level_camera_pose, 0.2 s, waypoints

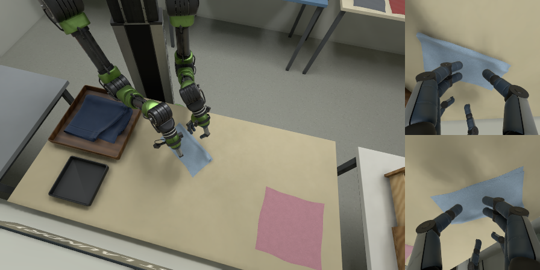R -89 912 409, 9 99 8, -47 -3 88, 36, tips 0 -27 145, 12 26 147, -12 26 147. L 5 914 493, -12 99 -11, 82 3 -57, 36, tips 0 27 145, 12 -26 147, -12 -26 147. Base. Camera 1016, 3 88 47, 100 -3 0
R478728352509599508453497588036t500500500i500500500m500500500 L501729373488599489582503443036t500500500i500500500m500500500 B500500500

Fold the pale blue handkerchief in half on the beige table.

R477728353508600505452500588036 L499729374487598487581503441036
